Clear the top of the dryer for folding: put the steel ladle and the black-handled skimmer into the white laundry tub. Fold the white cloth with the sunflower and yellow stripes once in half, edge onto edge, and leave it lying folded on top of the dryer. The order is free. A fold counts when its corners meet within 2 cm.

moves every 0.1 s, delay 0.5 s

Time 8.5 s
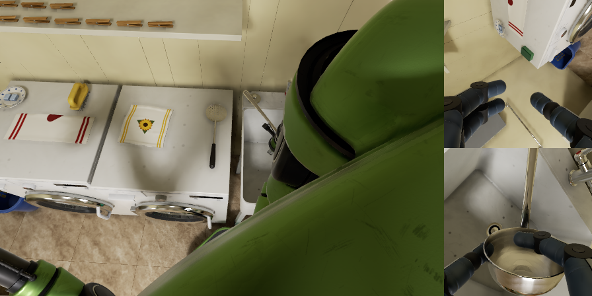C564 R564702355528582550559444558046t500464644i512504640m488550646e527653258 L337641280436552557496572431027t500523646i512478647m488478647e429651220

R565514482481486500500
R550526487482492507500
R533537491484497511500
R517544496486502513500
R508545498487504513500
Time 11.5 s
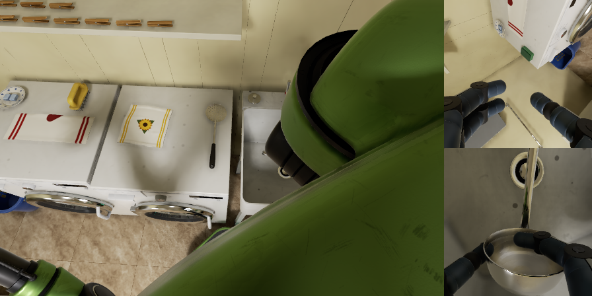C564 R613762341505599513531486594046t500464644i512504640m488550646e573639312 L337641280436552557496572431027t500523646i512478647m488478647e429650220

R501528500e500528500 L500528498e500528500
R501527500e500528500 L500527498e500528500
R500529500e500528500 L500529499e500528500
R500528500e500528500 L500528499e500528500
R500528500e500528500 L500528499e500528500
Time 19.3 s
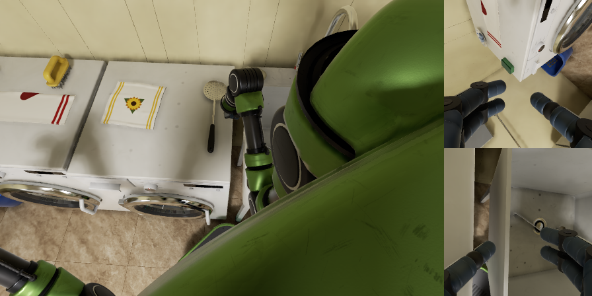C564 R521675369534591523593464506049t500466645i512533646m488532646e534655280 L337641280436552557496572431027t500523646i512478647m488478647e430651220

R492499496
hold
hold
hold
R501500499
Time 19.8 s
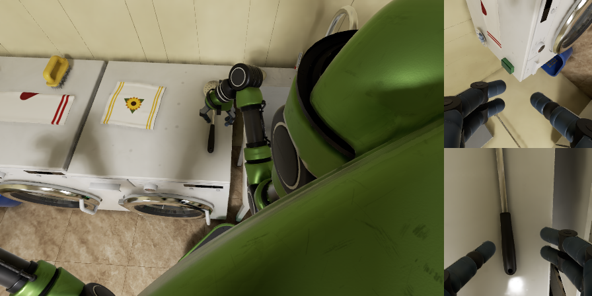C564 R496676362492600501600508496049t500466645i512533646m488532646e534655282 L337641280436552557496572431027t500523646i512478647m488478647e430651220

hold
R501501498
hold
hold
hold
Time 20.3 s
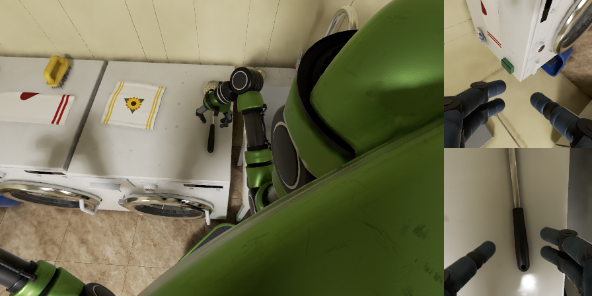C564 R494676362486599501599514494049t500466645i512533646m488532646e534655281 L337641280436552557496572431027t500523646i512478647m488478647e430651220

R499512500t500502500i500498500m500498500
R497525501t500505500i500495500m500495500
R496532501
R496531501500501500500t500505500i500495500m500495500
R497528500t500505500i500495500m500495500
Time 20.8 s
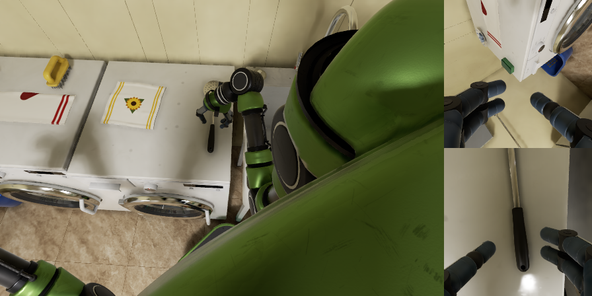C564 R494676362486599501599514494049t500466645i512533646m488532646e534655281 L337641280436552557496572431027t500523646i512478647m488478647e430651220

R498525500t500505500i500495500m500495500
R499517499t500505500i500495500m500496500
Rt500505500i500495500m500496500
R500503499t500505500m500496500
Rt500505500i500496500
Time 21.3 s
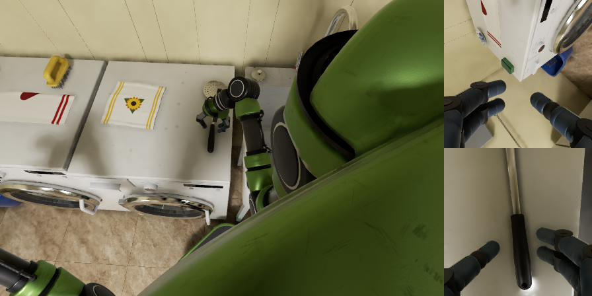C564 R493687362486599501599514493039t500471645i512528646m488527646e534655279 L337641280436552557496572431027t500523646i512478647m488478647e430651220

Rt500505500i500496501m500496501
Rt500505500m500497501
Rt500505500i500497501m500497501
Rt500505500i500496500m500496500
R500503499t500499500i500495500m500501500
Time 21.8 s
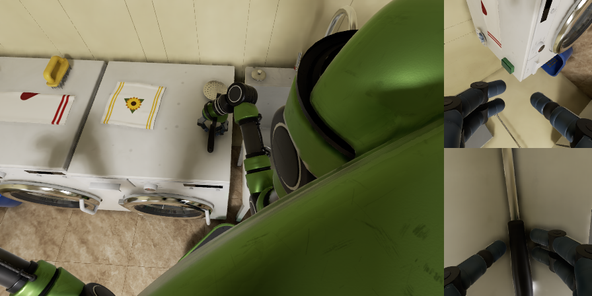C564 R492692363487599501599513493025t500479645i512521646m488521646e534655278 L337641280436552557496572431027t500523646i512478647m488478647e429651220

Rt500501499i500499500m500499500
Rt500511495i500493498m500492498
Rt500522490i500486495m500485495
Rt500528485i500480491m500479492
Rt500526486
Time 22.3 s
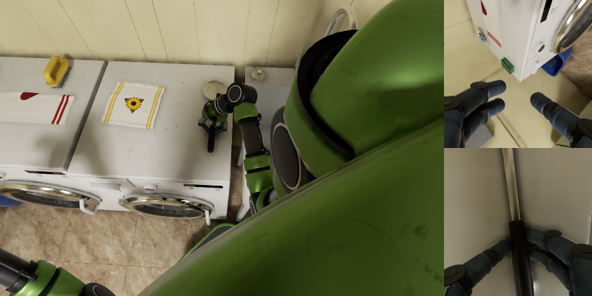C564 R492692363487599501599513493017t500484646i512517647m488519646e534655278 L337641280436552557496572431027t500523646i512478647m488478647e429651220

Rt500523488m500480492
R501500499t500521490
R503483499i500480491
R508464499500499500500
R521453498500497499500t500516492i500486494m500485494
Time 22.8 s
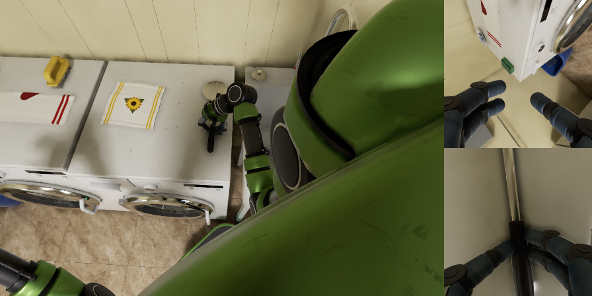C564 R492692363486599501599514493011t500488643i512515646m488517646e534655278 L337641280436552557496572431027t500523646i512478647m488478647e429651220

R535453498500495499500t500509496i500491497m500492497
R551466498503494499500t500510496i500490497m500491497
R544482498504496500500t500491508i500504505m500504505
R528493498t500492507i500503504m500503504
Rt500495505i500501503m500501503
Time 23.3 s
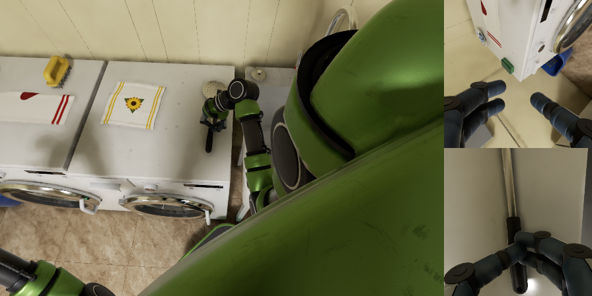C564 R493685362486599501599514493000t500501638i512505642m488506642e534655278 L337641280436552557496572431027t500523646i512478647m488478647e430651220

Ri500497501m500497501
Ri500496500m500496500
R499500499t500502499i500498499m500498499
R493502499500501499500t500495500i500506500m500506500
R487505500499502497500t500482501i500515500m500516500
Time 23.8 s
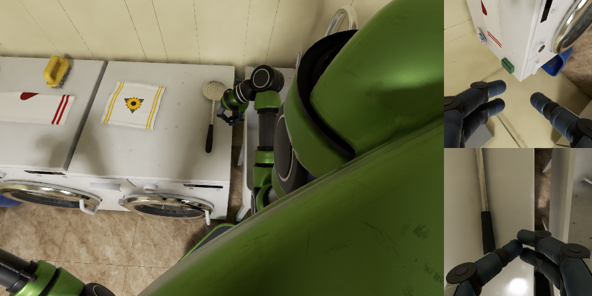C564 R508674362486599504599514499000t500495644i512508646m488509646e534655280 L337641280436552557496572431027t500523646i512478647m488478647e429651220

R481507500499502496500t500476500i500521500m500522500
R480507501499502495500t500479500i500520500m500519500
R479507500499502496500
R480507500499502496500
R480507500498502496500
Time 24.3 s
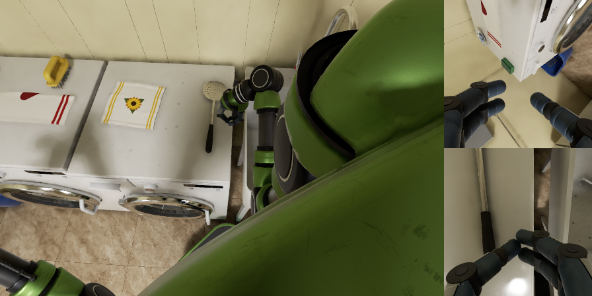C564 R507674362487599504599513499000t500493645i512508647m488508646e534655280 L337641280436552557496572431027t500523646i512478647m488478647e429651220

R480507500498502496500
R480507501498503496500
R481507500499503496500
R487505500
hold
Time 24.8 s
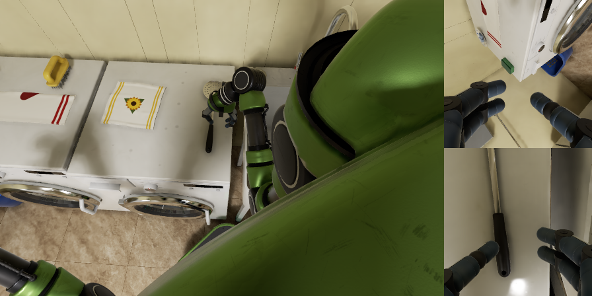C564 R499678362494600502600506496043t500470645i512530647m488529647e534655281 L337641280436552557496572431027t500523646i512478647m488478647e430651220

hold
hold
hold
hold
hold
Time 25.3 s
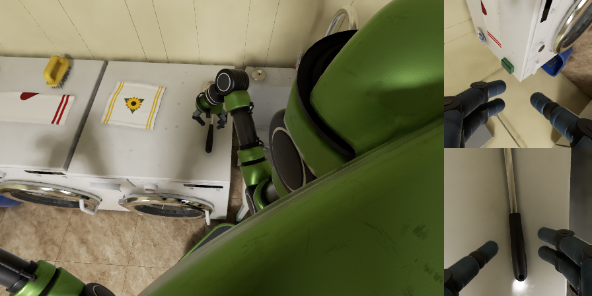C564 R491681363500600500600500492044t500469645i512530647m488530647e533655284 L337641280436552557496572431027t500523646i512478647m488478647e430651220

R501499500
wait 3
R499513498
R498526498
R498534497
R500531498
R500520499
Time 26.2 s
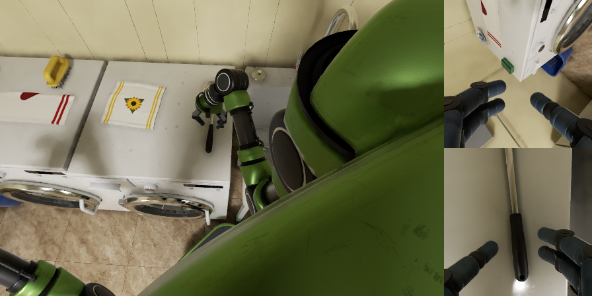C564 R491681363500600500600500492044t500469645i512530647m488530647e532655284 L337641280436552557496572431027t500523646i512478647m488478647e430651220

R501510499
hold
hold
hold
Rt500505500i500495500m500496500
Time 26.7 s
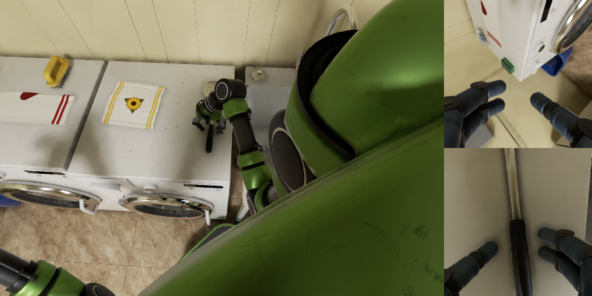C564 R490691362500600500600500492044t500469645i512530647m488530647e533655281 L337641280436552557496572431027t500523646i512478647m488478647e430651220

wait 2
Rt500505500i500495500m500496500
Ri500495500m500496500
Rt500505500m500496500
Rt500505500i500496500m500496500
Ri500496500m500496500
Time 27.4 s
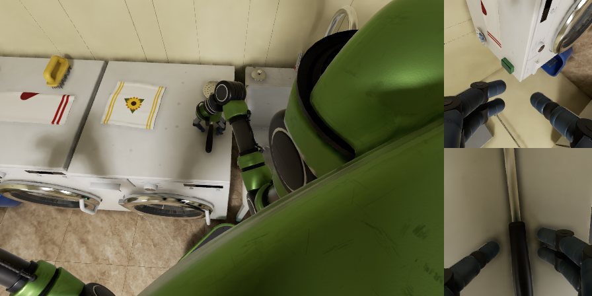C564 R490692363500600500600500492040t500472645i512528646m488528646e533655281 L337641280436552557496572431027t500523646i512478647m488478647e430651220

Rt500505500i500496500m500496500
Rt500505500i500496500m500496500
Ri500496500m500496500
Rt500505500i500496500m500496500
Rt500505500i500496500m500496500
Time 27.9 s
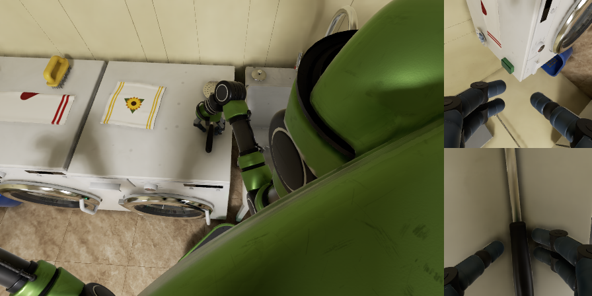C564 R490692363500600500600500492030t500476645i512523646m488524646e533655281 L337641280436552557496572431027t500523646i512478647m488478647e430651220

Rt500505500i500496500m500496500
Rt500501500i500496500m500501500
R502503499t500506498i500497499m500497499
Rt500516493i500489496m500489496
Rt500526487i500482492m500481492
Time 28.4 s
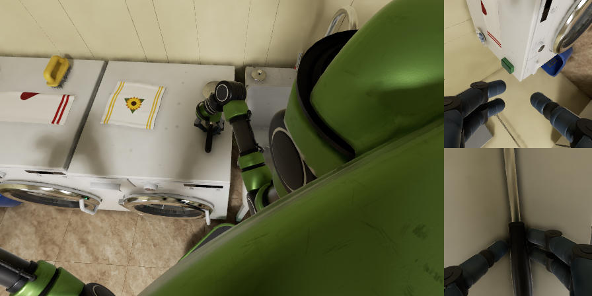C564 R490692363499600501600501492021t500480646i512518646m488519646e534655281 L337641280436552557496572431027t500523646i512478647m488478647e430651220

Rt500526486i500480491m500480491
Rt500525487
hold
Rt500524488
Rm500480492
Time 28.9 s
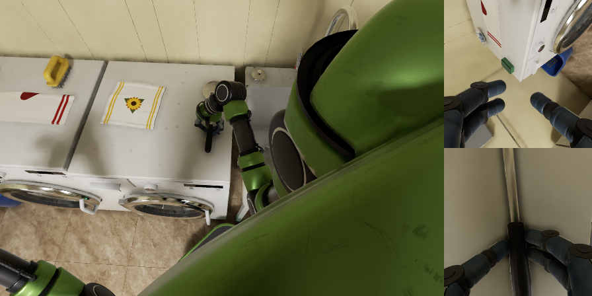C564 R490692363499600501600501492015t500483645i512515646m488516646e533655281 L337641280436552557496572431027t500523646i512478647m488478647e430651220

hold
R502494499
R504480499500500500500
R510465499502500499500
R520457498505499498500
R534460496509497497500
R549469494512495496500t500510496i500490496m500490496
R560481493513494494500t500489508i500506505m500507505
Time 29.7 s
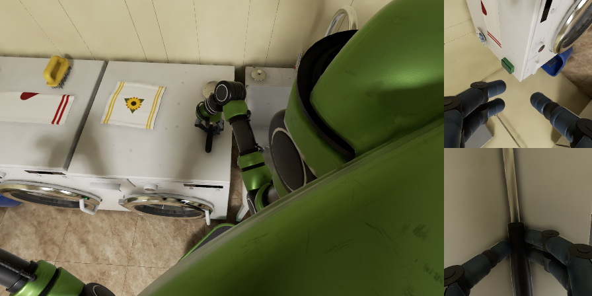C564 R490692363500600500600500492014t500484644i512515646m488516646e533655281 L337641280436552557496572431027t500523646i512478647m488478647e430651220

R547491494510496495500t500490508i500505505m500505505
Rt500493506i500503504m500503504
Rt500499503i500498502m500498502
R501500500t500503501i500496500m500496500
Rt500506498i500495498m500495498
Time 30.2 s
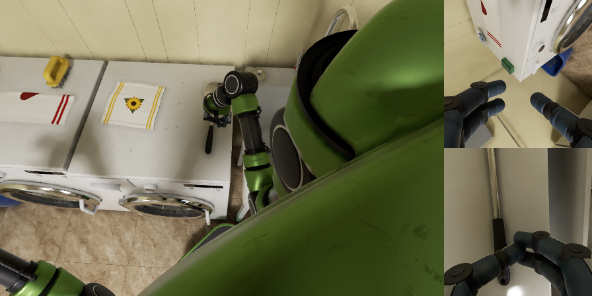C564 R501677362503600509600498495000t500500637i512504642m488504642e534655278 L337641280436552557496572431027t500523646i512478647m488478647e430651220

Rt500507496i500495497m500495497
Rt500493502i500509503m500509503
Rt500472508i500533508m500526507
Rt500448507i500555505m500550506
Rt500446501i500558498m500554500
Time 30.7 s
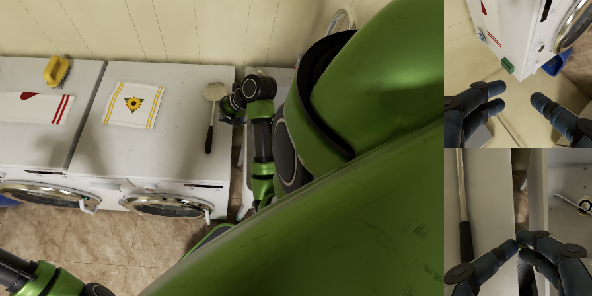C564 R512675361506598518600494498000t500492646i512506647m488507647e535655272 L337641280436552557496572431027t500523646i512478647m488478647e429651220

Rt500456495i500541494m500540497
Rt500473493i500523494m500526495
Ri500511496m500515495
Ri500505498
R499500501t500504499i500496499m500499498
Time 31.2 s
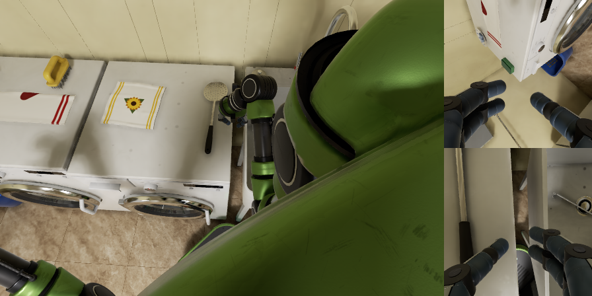C564 R512675361507598518600494498040t500472652i512531653m488527652e535655272 L337641280436552557496572431027t500523646i512478647m488478647e429651220

R495500505499501501500t500511500i500488500m500490499
R491501509498501501500t500512500i500488500m500488500
R488501513497502502500t500511500i500489500m500489500
R486502514496502502500t500511500i500489500m500489500
R486501514496502502500t500511500i500489500m500489500
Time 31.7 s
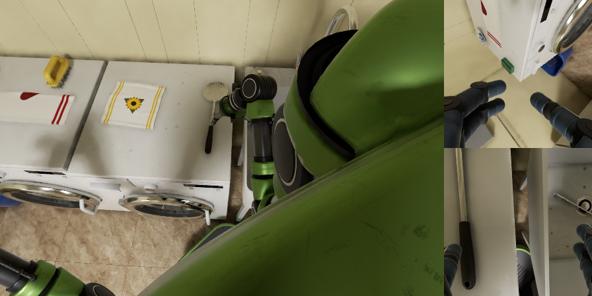C564 R512675361507598518600494498126t500426646i512573647m488572647e535655272 L337641280436552557496572431027t500523646i512478647m488478647e429651220

R486501513496502502500t500511500i500489500m500489500
R487501513497501501500t500510499i500489498m500489498
R487502513497501501500t500511495i500489494m500488494
R487502513497502501500t500511491i500488489m500488489
R486501514496502502500t500513485i500487486m500487486
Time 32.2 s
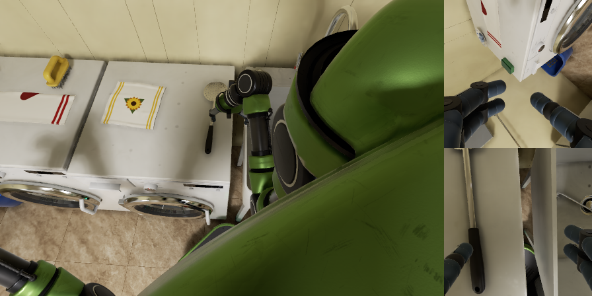C564 R508676365505599515600495496100t500441646i512558647m488558647e534655278 L337641280436552557496572431027t500523646i512478647m488478647e430651220

R486501513496502502500t500512488i500489489m500489489
R486501514497502502500t500511492i500490494m500490494
R488502513497502502500t500510497i500491498m500491498
R488502512i500494499m500494499
R489503510497501502500t500506499i500494499m500494499
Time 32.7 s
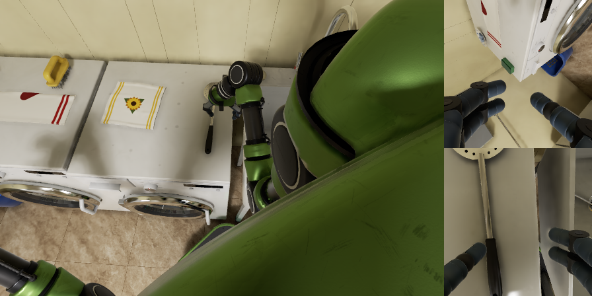C564 R502677371504600509600497494064t500458642i512539642m488539642e533655287 L337641280436552557496572431027t500523646i512478647m488478647e430651220

R490504509t500506500i500495500m500495500
R492505508498501501500t500503498i500498499m500498499
R494506506499501501500t500501500i500499500m500499500
R496507504499501501500t500503498i500498499m500498499
R498508502t500500501i500500501m500500501
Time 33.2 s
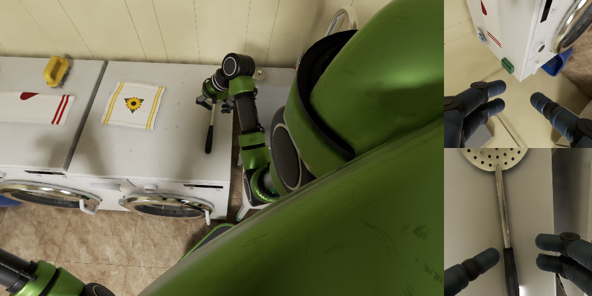C564 R496678377501600503600499491033t500474630i512524631m488524631e531653295 L337641280436552557496572431027t500523646i512478647m488478647e430651220

R499508501t500502500i500498500m500498500
R500508500t500500501i500500501m500500501
R501507499t500502499i500498499m500498499
R501506499t500500501i500499500m500499500
R501504499
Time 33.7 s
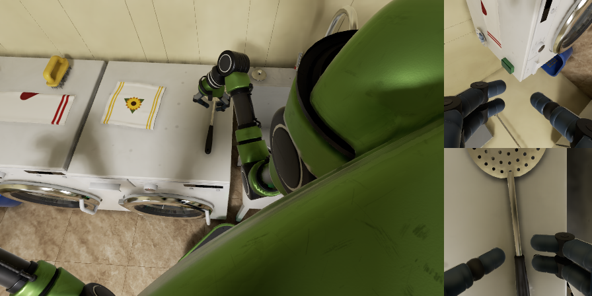C564 R493680380500600500599500490024t500479629i512520630m488520630e530653298 L337641280436552557496572431027t500523646i512478647m488478647e430651220

hold
hold
hold
hold
hold
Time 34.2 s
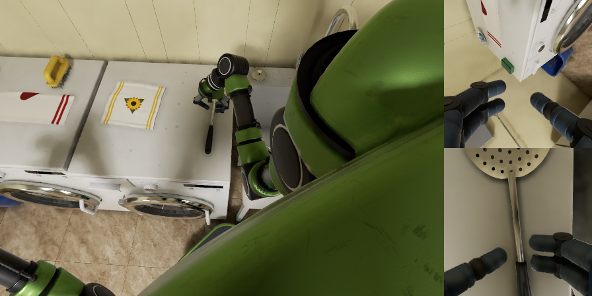C564 R493684380500600500599500490021t500481629i512519630m488519630e530653298 L337641280436552557496572431027t500523646i512478647m488478647e430651220

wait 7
R500509505
R501519510
R501525511
R501524508
R500522504
R500519501
R500513499
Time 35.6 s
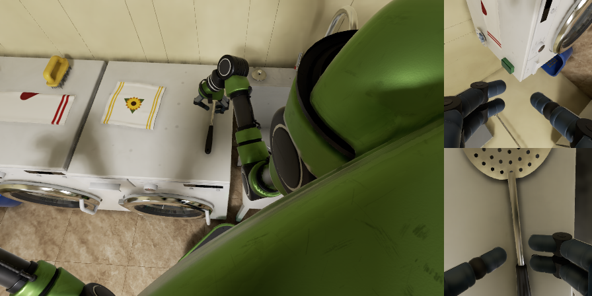C564 R492686381500600500599500490021t500480630i512519630m488518630e530653298 L337641280436552557496572431027t500523646i512478647m488478647e430651220

hold
R501503499
Rt500499500
hold
Rt500503501i500496500m500496500
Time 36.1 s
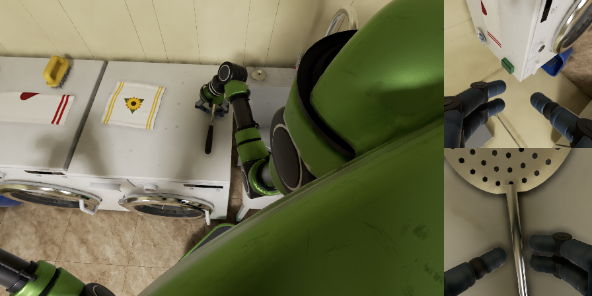C564 R493696384500600500599500490021t500480630i512519630m488518630e530652299 L337641280436552557496572431027t500523646i512478647m488478647e430651220

Ri500495500m500495500
hold
Rt500504501i500495500m500495500
Rt500504501i500495500m500495500
Rt500504501i500495500m500495500
Rt500504501i500495500m500495500
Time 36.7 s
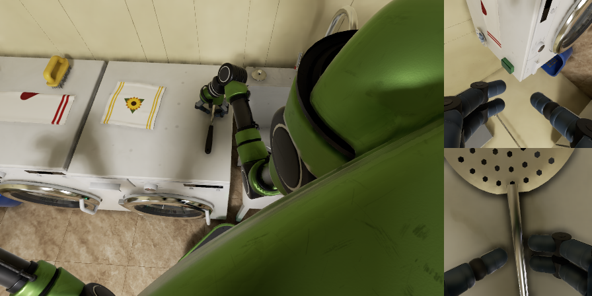C564 R492696385499600501599501490018t500482629i512517630m488517630e530652299 L337641280436552557496572431027t500523646i512478647m488478647e430651220

Rt500499501i500499500m500499500
Rt500504498i500497498m500497498
Rt500508495i500494496m500494496
Rt500512492i500492494m500491494
Rt500510493i500492495m500492495
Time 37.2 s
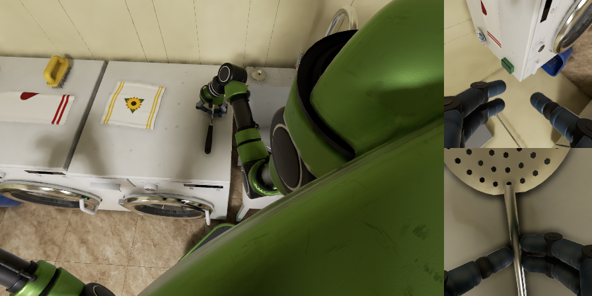C564 R492696385499600501599501490007t500487629i512511631m488511631e530652299 L337641280436552557496572431027t500523646i512478647m488478647e430651220

Rt500510495m500491496
Rt500509495
Ri500492496
hold
hold
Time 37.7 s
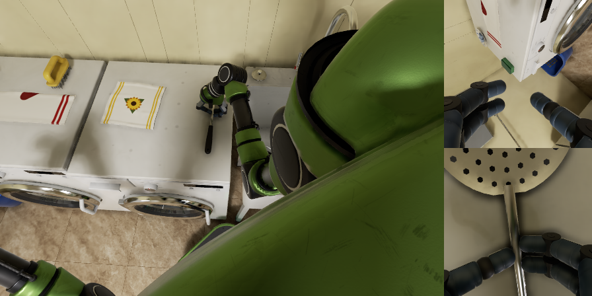C564 R493697385499600501599501490003t500489627i512509630m488510630e530652299 L337641280436552557496572431027t500523646i512478647m488478647e430651220

R501499499
R501497499
R501494499
R500491499
R500489499
R500488499
R500487499
R501487499
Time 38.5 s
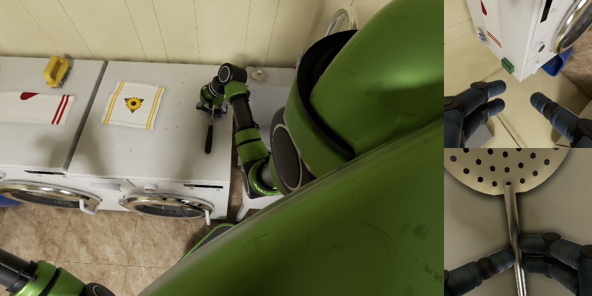C564 R493696384500600500599500490003t500489627i512509630m488509630e530652299 L337641280436552557496572431027t500523646i512478647m488478647e430651220

hold
R501495499t500509496m500491494
R500498499
Rt500508496i500493497m500493496
Rt500505498i500495499m500496499
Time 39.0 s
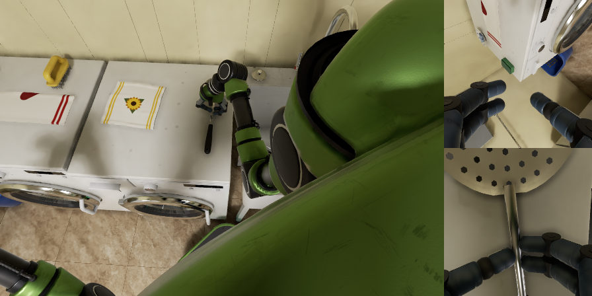C564 R493693384500600501599500490003t500489627i512509630m488509631e529652299 L337641280436552557496572431027t500523646i512478647m488478647e430651220

Rm500496499
Rt500505498i500495498m500495498
Ri500495498m500494498
R501500497m500495498
R500500490t500498500i500502500m500502500
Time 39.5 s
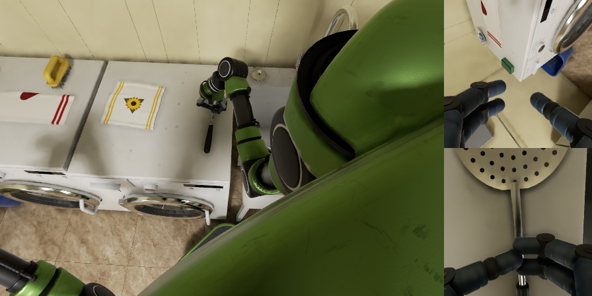C564 R493690384500600500599500490000t500496624i512504627m488503627e529652300 L337641280436552557496572431027t500523646i512478647m488478647e430651220

R499499483500500501500t500487503i500512502m500512502
R498499477t500480504i500520502m500518502
R498499475i500518502m500518502
R498500475500500501500t500489502i500512501m500513501
R498500475
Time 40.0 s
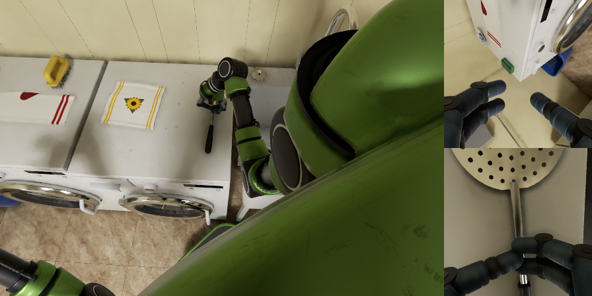C564 R493690384500600500599500490000t500496625i512502628m488502628e529652299 L337641280436552557496572431027t500523646i512478647m488478647e430651220

R498500475500501502500
R498499475i500501500
R499499474
R499501476500500501500
R500507484
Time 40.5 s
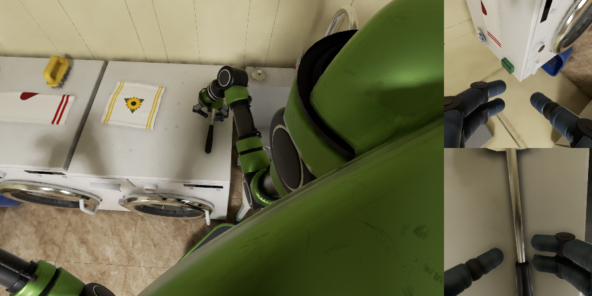C564 R492690375498600501599502490028t500477629i512522630m488522630e531654292 L337641280436552557496572431027t500523646i512478647m488478647e430651220

R500512492
R500515498
R500514499
R500512500
R501509499
